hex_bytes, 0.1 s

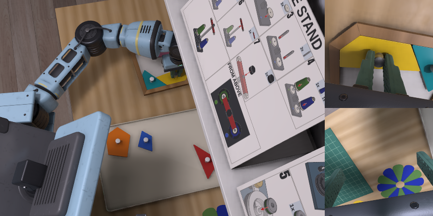R 7 1113 111, 0 100 0, -1 0 100, 110. L 128 1368 764, 0 100 0, -97 0 -26, 15. Base. Camera 1399, 5 91 41, 100 -6 0

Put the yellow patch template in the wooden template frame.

8008008008008008000007FE7FE7FA7FD80D7FFA87800800800
